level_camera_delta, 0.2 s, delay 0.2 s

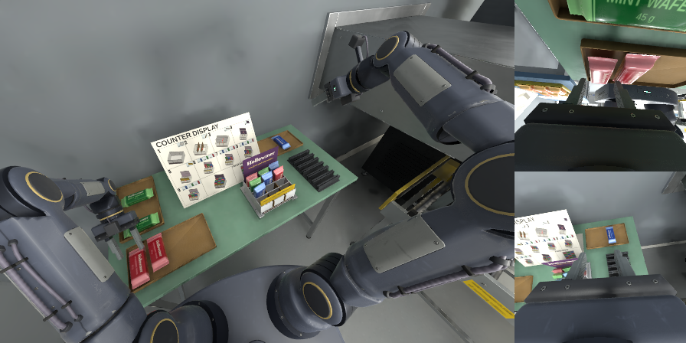R 214 267 546, -34 71 62, 89 2 46, 52. L -428 611 182, 36 71 -61, 86 0 51, 52. Base. Camera 1534, 0 75 66, 100 0 0

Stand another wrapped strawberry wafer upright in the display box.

R500500500 L498521501500500500500 B500500500
